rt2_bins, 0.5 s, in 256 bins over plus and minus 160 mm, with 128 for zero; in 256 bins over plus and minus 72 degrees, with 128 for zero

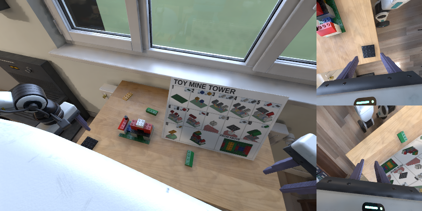R 320 -270 176, 0 0 -100, 65 76 0, 40. L 218 427 81, 1 0 -100, -100 1 -1, 86. Base. Head 22 52. Camera 139 28 593, 57 23 -79, 38 -93 0

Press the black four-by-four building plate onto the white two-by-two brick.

0 128 128 128 128 128 128 174 130 123 104 128 129 128 84 128 128 128 128 128
